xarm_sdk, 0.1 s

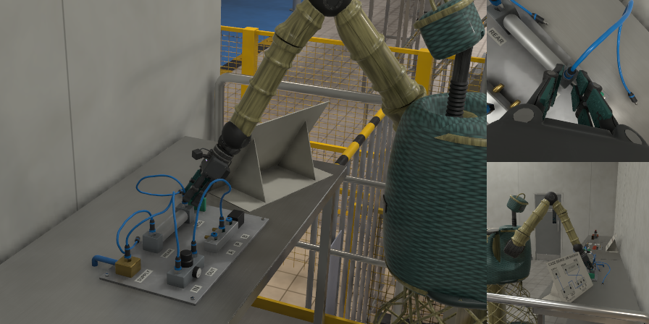R 740 -160 90, 55 10 -83, 17 -99 -1, 26. Base. Camera 526 1764 1036, 3 -92 -40, -100 -5 3
arm.set_servo_cartesian([740.1, -160.3, 90.5, -179.3, -33.7, 9.4])
arm.set_gripper_position(196)
base.move(0.0, 0.0, 0.0)

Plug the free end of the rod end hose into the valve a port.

arm.set_servo_cartesian([736.3, -161.1, 96.8, -179.2, -33.8, 9.4])
